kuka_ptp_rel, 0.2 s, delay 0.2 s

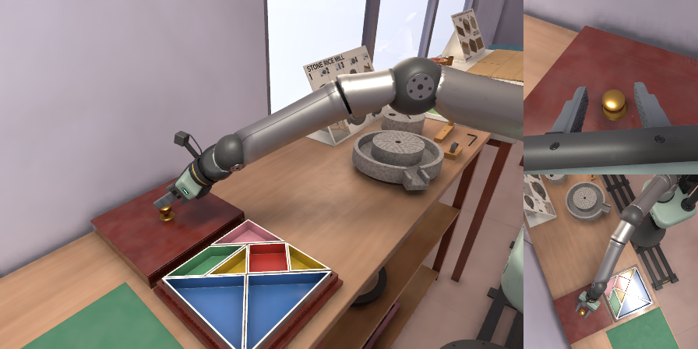R joints -26 70 18 50 -61 13 -132, 784 476 103, 70 41 -59, 51 -86 0, 52. Torso joints 496. Base. Camera 155 775 554, 60 -60 -52, -73 -69 -5

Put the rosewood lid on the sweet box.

PTP_REL {A1 -0.48, A2 1.26, A3 -1.36, A4 -0.62, A5 -0.33, A6 -1.38, A7 1.44}
